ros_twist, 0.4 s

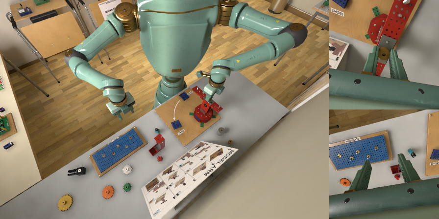R 446 -282 232, 0 0 -100, -55 84 0, 53. L 373 149 217, 0 0 -100, -66 75 0, 22. Base. Camera 821 -110 913, -49 2 -87, 7 100 -1

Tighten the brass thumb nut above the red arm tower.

right_twist: {linear: {x: 0.000, y: 0.000, z: 0.000}, angular: {x: 0.00, y: 0.00, z: 0.00}}
right_gripper: {position: 0.053}
left_twist: {linear: {x: 0.001, y: -0.001, z: 0.002}, angular: {x: 0.00, y: 0.01, z: -1.18}}
left_gripper: {position: 0.000}
cmd_vel: {linear: {x: 0.000, y: 0.000}, angular: {z: 0.000}}
